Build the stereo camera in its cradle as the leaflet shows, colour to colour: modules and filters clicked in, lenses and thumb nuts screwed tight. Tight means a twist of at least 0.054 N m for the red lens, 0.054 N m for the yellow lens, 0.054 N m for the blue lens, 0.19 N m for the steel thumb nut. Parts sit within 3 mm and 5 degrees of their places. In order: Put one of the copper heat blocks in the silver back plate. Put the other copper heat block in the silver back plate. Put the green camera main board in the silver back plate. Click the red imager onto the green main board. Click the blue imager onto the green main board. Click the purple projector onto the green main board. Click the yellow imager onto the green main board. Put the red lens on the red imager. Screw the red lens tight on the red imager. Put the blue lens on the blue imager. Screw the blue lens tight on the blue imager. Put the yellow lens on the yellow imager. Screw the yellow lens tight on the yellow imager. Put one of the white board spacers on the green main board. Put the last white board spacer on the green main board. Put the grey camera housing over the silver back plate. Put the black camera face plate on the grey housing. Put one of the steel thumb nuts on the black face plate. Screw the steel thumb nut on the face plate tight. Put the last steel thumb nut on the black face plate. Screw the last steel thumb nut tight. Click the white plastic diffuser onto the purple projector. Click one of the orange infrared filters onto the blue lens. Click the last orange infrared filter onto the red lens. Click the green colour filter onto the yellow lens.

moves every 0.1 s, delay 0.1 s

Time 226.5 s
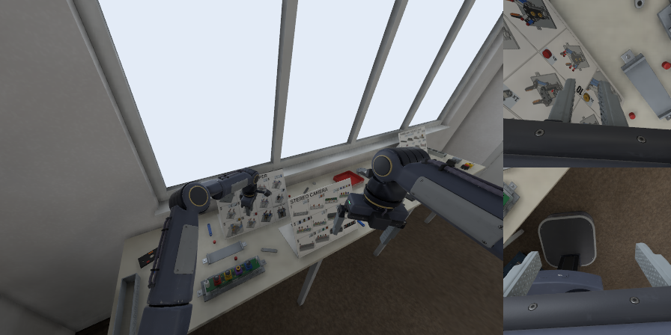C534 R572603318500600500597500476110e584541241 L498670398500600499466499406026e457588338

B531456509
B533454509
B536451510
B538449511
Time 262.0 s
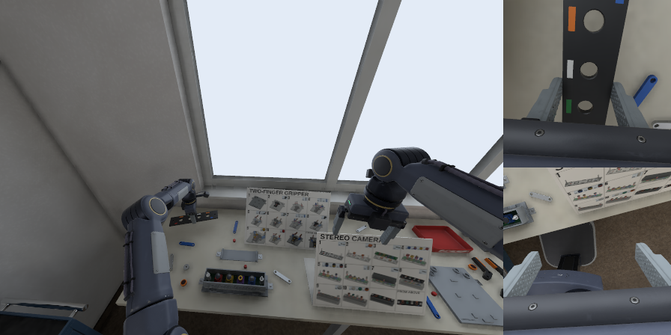C534 R572604317500600500597500476110e581541239 L421688405500600500520500402055e421598333

hold
L502497498
L509491493500501500500
L517484486500502500500
L529480477500504500500
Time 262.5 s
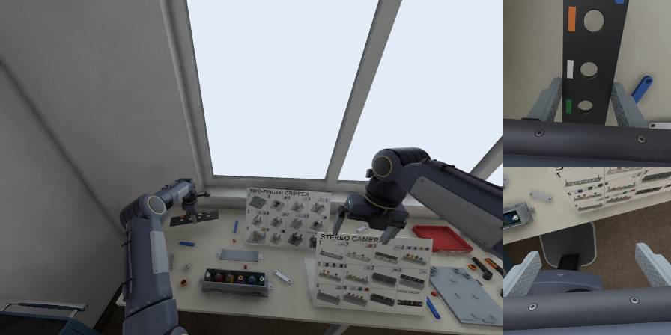C534 R572604317500600500597500476110e581541239 L425685402500600500519500402055e421593331

L538480469500505500500
L544483464500506500500
L545489461500507500500
L545494460499507500500e508477488
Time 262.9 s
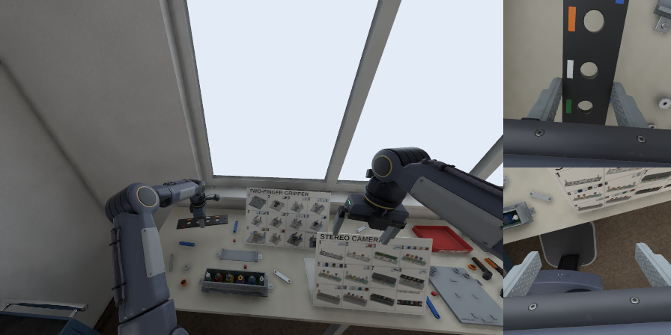C534 R572604317500600500597500476110e581541239 L442679388500600501510501400055e424577324

L544497460499506500500
L543499461500506500500
L544499460500506499500
L545498459500505499500
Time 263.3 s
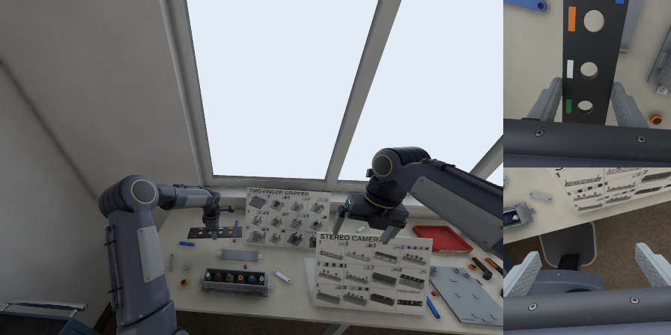C534 R572603317500600500597500476110e581541239 L461679370500600500500500400055e429569320

L543497460499505500500
L539496464499505500500
L535496469500504500500
L526498477
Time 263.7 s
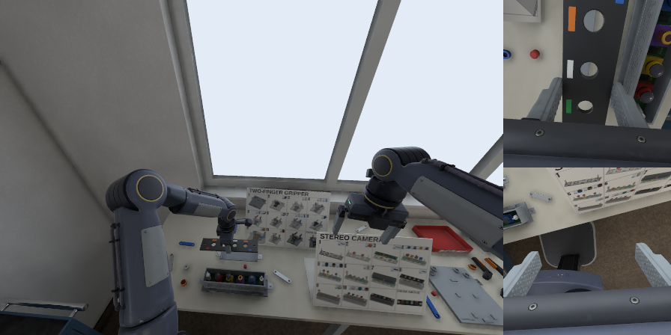C534 R572603318500600500597500476110e581541240 L479678355499600500494500400055e437563318

L517500485500501500500
L508500492
hold
hold
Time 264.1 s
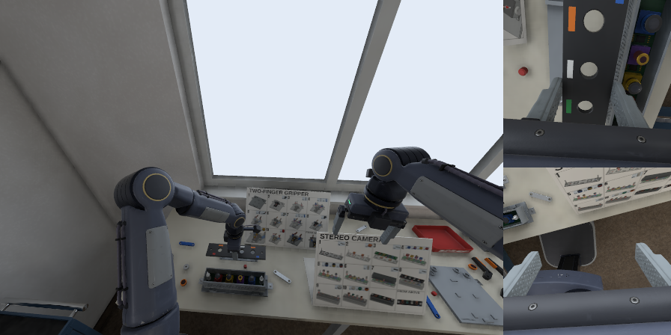C534 R572603318500600500597500476110e581541240 L483678351499600500493500400055e440562319

hold
hold
hold
L499499500
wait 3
L500501490
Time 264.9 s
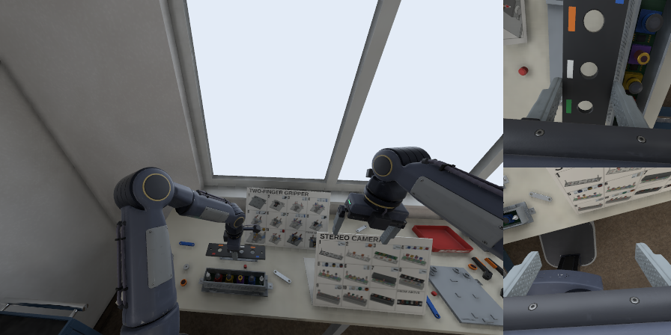C534 R572603317500600500597500476110e581541240 L483678351499600500493500400055e440563319

L499503481
L499504472
L498505467
L498506465500501500500
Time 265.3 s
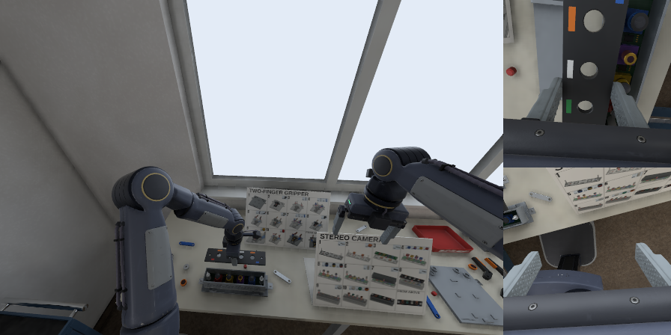C534 R572603317500600500597500476110e581541240 L483681342499600500493500400055e442560316

L499506469
L499508480
L499509491499500500500
L500508496
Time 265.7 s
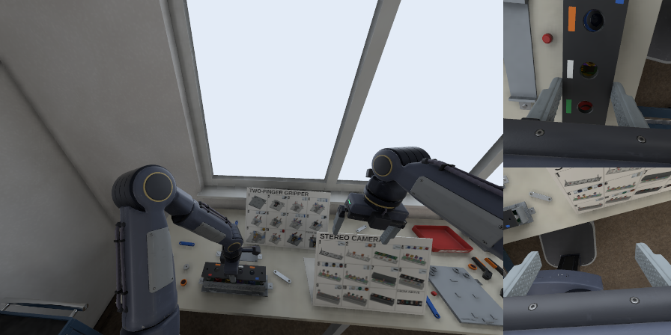C534 R572603318500600500597500476110e581541240 L482684331499600500492500400055e445559316

L500505499
L499502499
hold
hold
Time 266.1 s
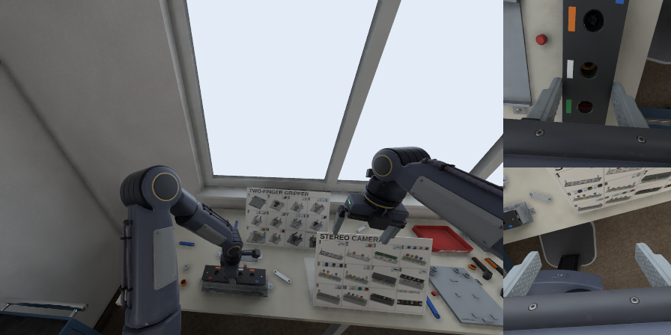C534 R572603318500600500597500476110e581541240 L482687331499600500492500400055e446560317

L500504499
L500508499
L500508499
L499505499
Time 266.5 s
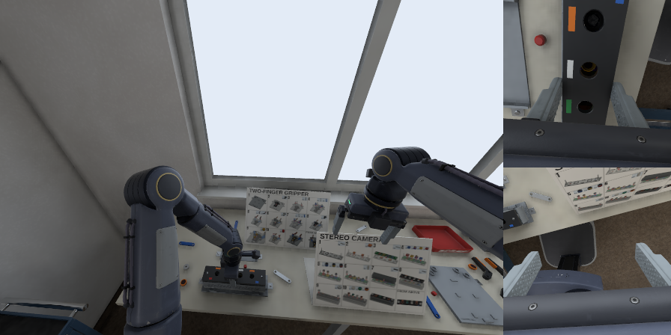C534 R572603318500600500597500476110e581541240 L482689331500600500492499400055e447562319

L500502499
hold
hold
L500501499500500500514
L500501499500500500508
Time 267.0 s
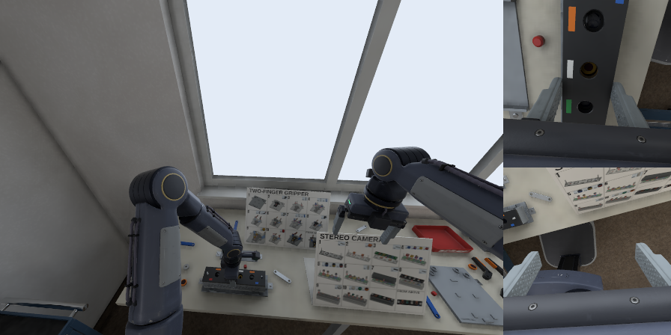C534 R572603318500600500597500476110e581541240 L482690331499600500492500400055e448562320

hold
hold
hold
hold
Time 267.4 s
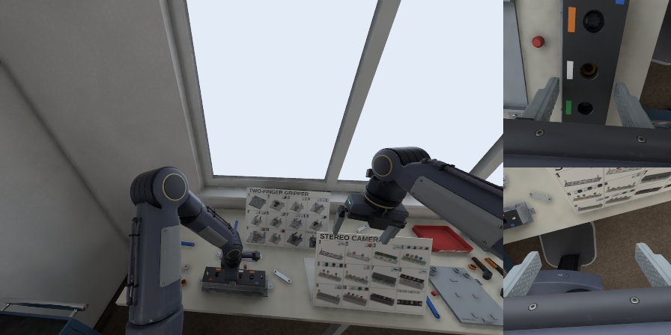C534 R572603318500600500597500476110e581541240 L482691331499600500492499400063e448562320

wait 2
L499491499
L498483499500499500500
L490480498501494500500
L480482499500487500500
